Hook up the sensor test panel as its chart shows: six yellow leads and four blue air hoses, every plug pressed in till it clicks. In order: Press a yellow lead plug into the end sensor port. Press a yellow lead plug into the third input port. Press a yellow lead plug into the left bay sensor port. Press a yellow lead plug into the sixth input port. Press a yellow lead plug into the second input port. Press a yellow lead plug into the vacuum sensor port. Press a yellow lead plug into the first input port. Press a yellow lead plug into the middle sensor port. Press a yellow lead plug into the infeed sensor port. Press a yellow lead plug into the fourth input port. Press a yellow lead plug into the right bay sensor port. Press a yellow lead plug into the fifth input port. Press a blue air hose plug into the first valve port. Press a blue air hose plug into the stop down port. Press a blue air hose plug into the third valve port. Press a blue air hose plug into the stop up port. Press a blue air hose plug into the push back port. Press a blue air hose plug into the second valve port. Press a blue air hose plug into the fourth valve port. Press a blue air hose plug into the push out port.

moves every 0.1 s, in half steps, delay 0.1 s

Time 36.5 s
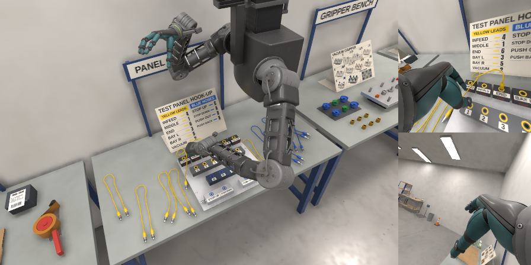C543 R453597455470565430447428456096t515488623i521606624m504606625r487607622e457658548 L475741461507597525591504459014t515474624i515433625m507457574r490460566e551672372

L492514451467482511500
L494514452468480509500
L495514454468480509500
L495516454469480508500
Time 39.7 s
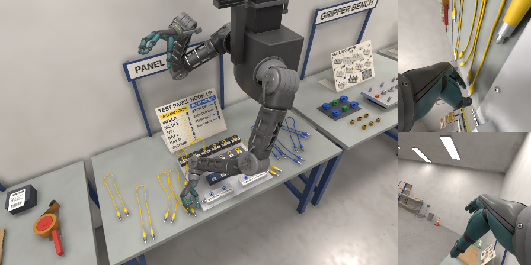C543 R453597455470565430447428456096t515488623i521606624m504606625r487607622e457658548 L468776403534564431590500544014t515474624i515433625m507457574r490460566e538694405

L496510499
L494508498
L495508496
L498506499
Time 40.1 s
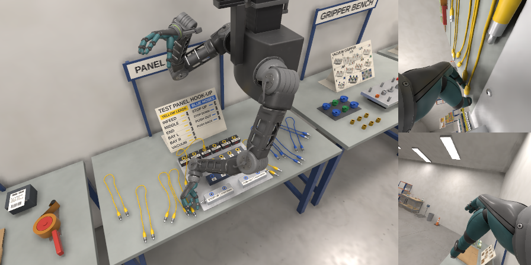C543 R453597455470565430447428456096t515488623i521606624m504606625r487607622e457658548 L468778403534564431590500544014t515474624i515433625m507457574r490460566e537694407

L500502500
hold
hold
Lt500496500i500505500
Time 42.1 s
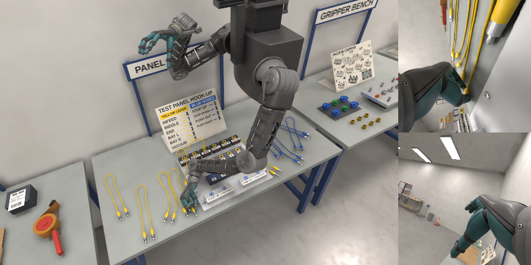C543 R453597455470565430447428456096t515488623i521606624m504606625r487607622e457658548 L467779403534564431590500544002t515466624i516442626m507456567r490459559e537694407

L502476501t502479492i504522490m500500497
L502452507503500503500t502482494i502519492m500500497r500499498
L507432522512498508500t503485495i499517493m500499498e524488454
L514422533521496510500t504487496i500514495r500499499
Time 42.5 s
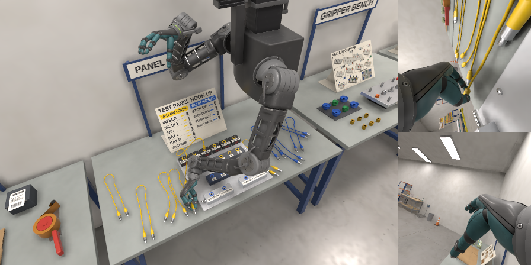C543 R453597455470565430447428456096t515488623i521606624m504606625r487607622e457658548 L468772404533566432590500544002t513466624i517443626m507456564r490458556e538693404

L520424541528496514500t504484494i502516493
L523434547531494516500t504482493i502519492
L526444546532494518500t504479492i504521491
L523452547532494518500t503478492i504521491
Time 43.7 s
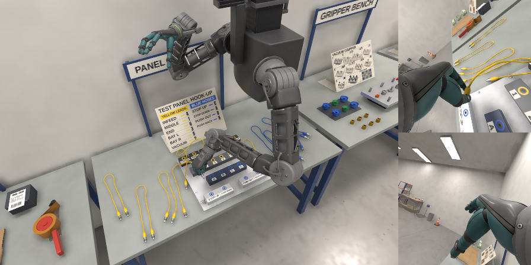C543 R453597455470565430447428456096t515488623i521606624m504606625r487607622e457658548 L481745436502600496584500555003t516467624i516442625m507455563r490457555e565688387

L526498552531494522500
L528500551531494522500
L528500553531494522500e540494500
L527502558531494522500
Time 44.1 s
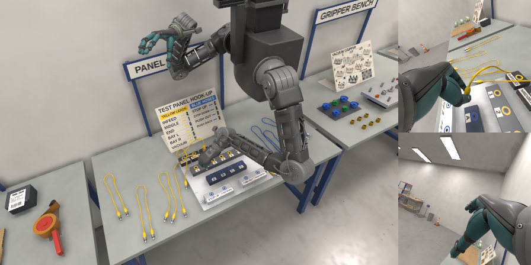C543 R453597455470565430447428456096t515488623i521606624m504606625r487607622e457658548 L486744449486597519581500559003t516467624i516442626m507455563r490457555e575686388

L527504561530494523500
L530510563530494523500
L531518564530494523500
L531528564528494522500
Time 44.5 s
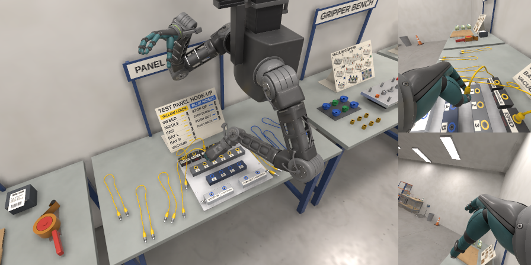C543 R453597455470565430447428456096t515488623i521606624m504606625r487607622e457658548 L492745463469587539578500562003t517467624i516442626m507455563r490457555e584687391

L529544558524496521500t500489497i502512496e528510538
L525558548520498517500t500491498i502510497
L513562530512498511500
L508554518
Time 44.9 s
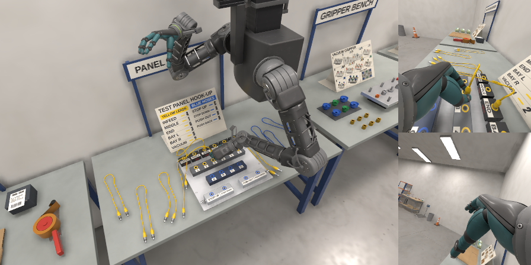C543 R453597455470565430447428456096t515488623i521606624m504606625r487607622e457658548 L497755475457575551577500564003t516467624i516442626m507455563r490457555e590689399

L503532505
L501514498
hold
hold
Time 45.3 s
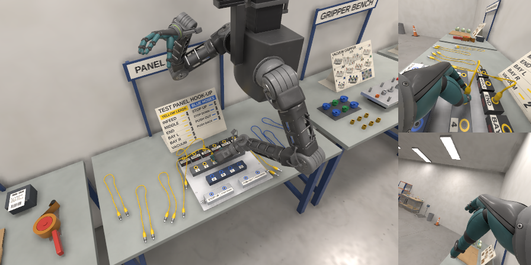C543 R453597455470565430447428456096t515488623i521606624m504606625r487607622e457658548 L498761476456574551576501565003t516467624i516442626m507455563r490457555e591691403

L498500499
L498504496499500504500t500487496i502515495
L500508494498500509500t500486495i502516494
L501508498499500507500t500484495i502517494
L500508500
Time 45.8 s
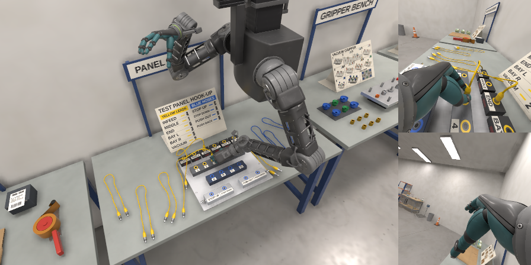C543 R453597455470565430447428456096t515488623i521606624m504606625r487607622e457658548 L497761475454573551576503565003t516467624i516443626m507455563r490457555e591691403

L500512500
L501516498t501483494i503518493
Lt500480493i504521491
L501508498t501476491i505524489
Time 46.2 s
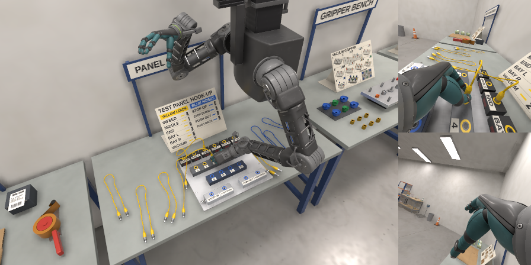C543 R453597455470565430447428456096t515488623i521606624m504606625r487607622e457658548 L497763475453572551576504565002t517466624i516443626m507455563r490457555e591691404

Lt501474489i505527487
Lt501470487i506530485
L503504497t501467484i507532482
Lt501468485
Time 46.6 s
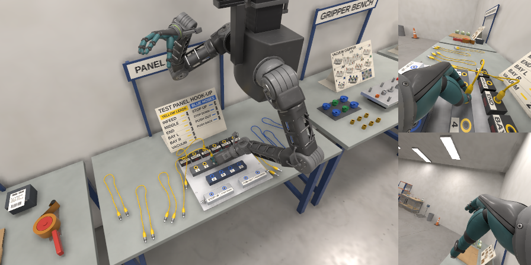C543 R453597455470565430447428456096t515488623i521606624m504606625r487607622e457658548 L497764475453572551576504565002t517466624i516443626m507455563r490457555e590691404

L503500497t501471487i506530484
L501492498t500473488i506528486
L500486500t500474489i505527487
L499484502t499481493i504521491
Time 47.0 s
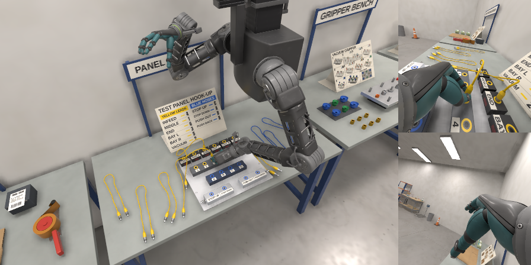C543 R453597455470565430447428456096t515488623i521606624m504606625r487607622e457658548 L497763475453572551576504565002t516466624i516443626m507455563r490457555e591691404

L502488501t498489497i502512496m500500499
L502494501t499490497
L500498500t500489497i502511496
Lt501488496
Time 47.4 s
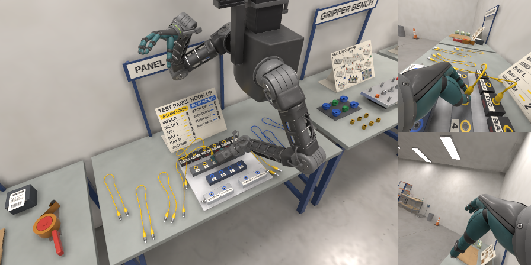C543 R453597455470565430447428456096t515488623i521606624m504606625r487607622e457658548 L497761475453572551576504565003t514467624i516443626m507455562r490457555e591691403

hold
hold
hold
hold
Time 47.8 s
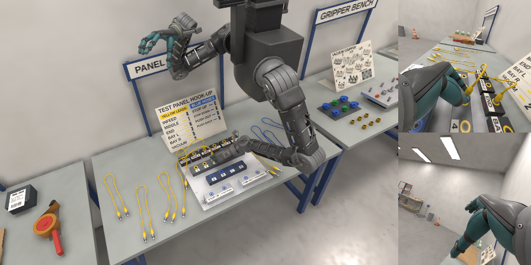C543 R453597455470565430447428456096t515488623i521606624m504606625r487607622e457658548 L497761475453572551576504565003t514467624i516443626m507455562r490457555e591691403

hold
Lt502489497m500500501
hold
L500500500502506501500t502486496i502515495
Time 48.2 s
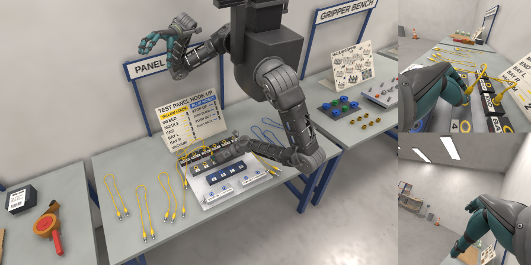C543 R453597455470565430447428456096t515488623i521606624m504606625r487607622e457658548 L497761475453572551576504565003t514467624i516443626m507455562r490457555e591691403

L497500497506516500500t502484495i503516494
L495500496508526499500e476486455
L494500495510530501500
L495502496511530499500t502483494i502517493
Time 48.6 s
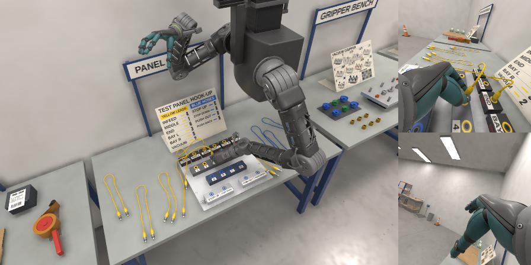C543 R453597455470565430447428456096t515488623i521606624m504606625r487607622e457658548 L497761475460570560584502554003t515467624i517443626m507455563r490457555e587688396

L497504497511530499500t502484495i501516494
L495502496511530499500t502483494i502517493
L493502496511530499500t502484495i503516494
L494502498511530499500
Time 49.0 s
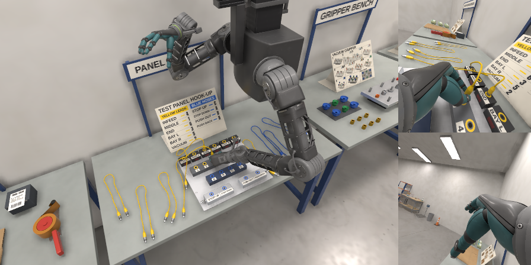C543 R453597455470565430447428456096t515488623i521606624m504606625r487607622e457658548 L497761475473565571593498537003t515467624i516443626m507455563r490457555e584686390

L494502498511530499500
L495502496511530499500
L497504497511530499500e505510512
L497504500511530499500e495512512
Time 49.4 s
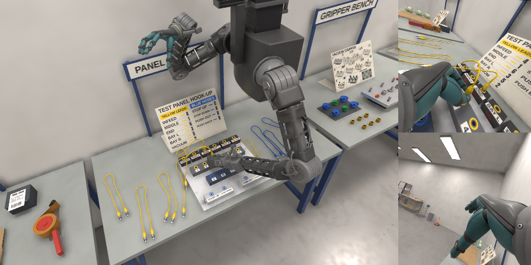C543 R453597455470565430447428456096t515488623i521606624m504606625r487607622e457658548 L496761475491559580599496515003t515467624i517443626m507455563r490457555e581685388

L493500499511530502500
L493500496510524501500
L498504499506512500500
hold
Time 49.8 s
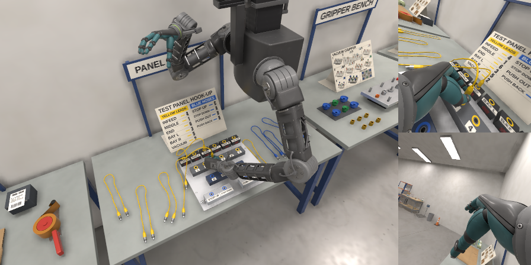C543 R453597455470565430447428456096t515488623i521606624m504606625r487607622e457658548 L496761475508552585600495494003t515467624i517443626m507455563r490457555e579688390

hold
hold
L503502503496500505500
L505504507492500509500t503484495
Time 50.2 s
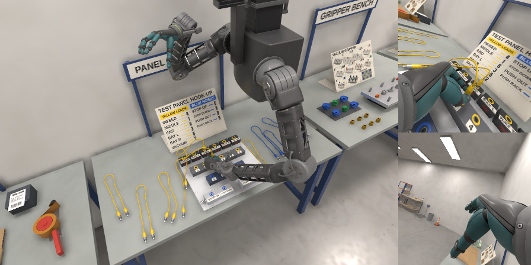C543 R453597455470565430447428456096t515488623i521606624m504606625r487607622e457658548 L496762475509551585600496492003t515467624i517443626m507455563r490457555e579688391

L503508505
L502510501
L498510499
L500510500
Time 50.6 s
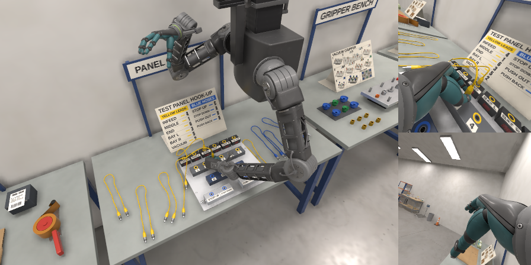C543 R453597455470565430447428456096t515488623i521606624m504606625r487607622e457658548 L496763476507555583600499492003t516467624i517443626m507455563r490457555e580689393

L500508500
Lt501480493i503519492
Lt500477491i503522490
Lt501474489i503525488
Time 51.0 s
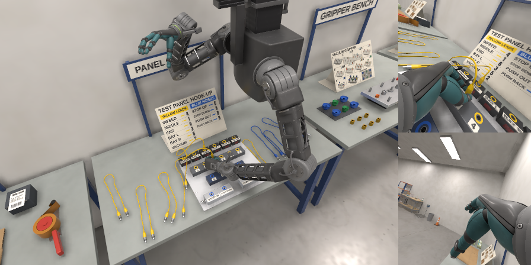C543 R453597455470565430447428456096t515488623i521606624m504606625r487607622e457658548 L496764475507554584600499492003t518467624i519443626m507455563r490457555e580690394

Lt501471488i502528486
Lt501469486i504531484
L504504501
L504496501t501472488i506528486
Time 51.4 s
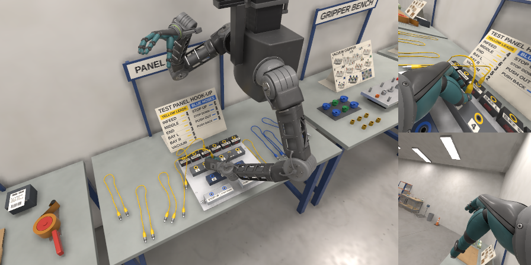C543 R453597455470565430447428456096t515488623i521606624m504606625r487607622e457658548 L496764475507554584600499492002t518466624i516443626m507455563r490457555e580690394

L503488500t500474489i505527487
L501484498t500478492i504523490
L500484500t499486496i503515495m500500499
Lt498489497i502512496
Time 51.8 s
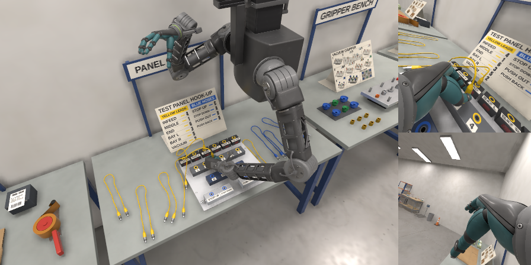C543 R453597455470565430447428456096t515488623i521606624m504606625r487607622e457658548 L496762475507555583600499492002t517466624i516443626m507455563r490457555e580688391

Li501512496
hold
hold
L498500499501502508500t500487496i502513495m500500501
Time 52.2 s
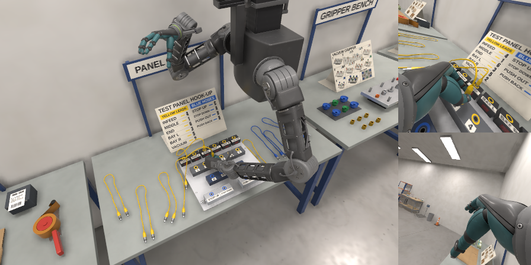C543 R453597455470565430447428456096t515488623i521606624m504606625r487607622e457658548 L497761476507555583600499492003t516467625i516442626m507455562r490457555e580688391

L500502497501502514500t501484495i503516494
L503504497502500515500
L501504496502498515500t501484494
L500506497501498511500
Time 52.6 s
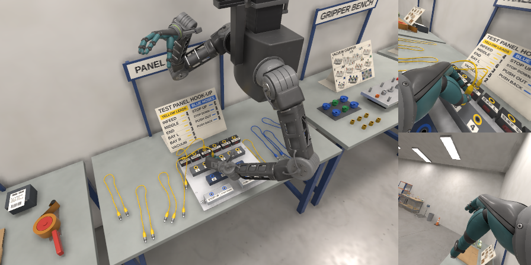C543 R453597455470565430447428456096t515488623i521606624m504606625r487607622e457658548 L496761475503554584599507492003t516467625i516443626m507455563r490457555e584690396

L500506500
hold
hold
hold
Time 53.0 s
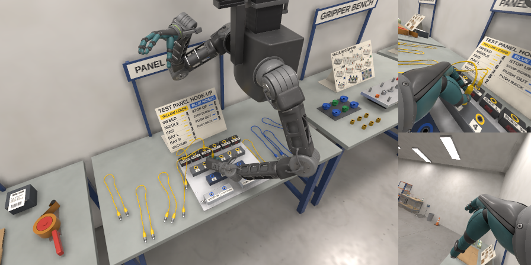C543 R453597455470565430447428456096t515488623i521606624m504606625r487607622e457658548 L496762475500554584599512492003t516466624i516443626m507455563r490457555e587691400

L497500503502502494500
L496500502502500489500
L494504498
L500508500500500497500
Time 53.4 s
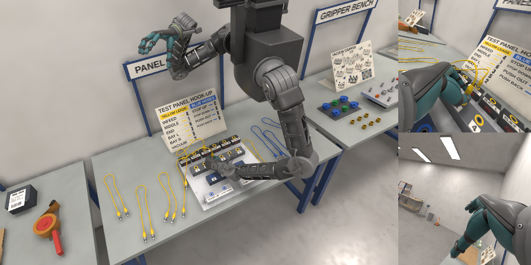C543 R453597455470565430447428456096t515488623i521606624m504606625r487607622e457658548 L496763475502553585599507492003t516466624i516443626m507455563r490457555e585691398

L500512503
L500514500
hold
Lt499481494i503520492
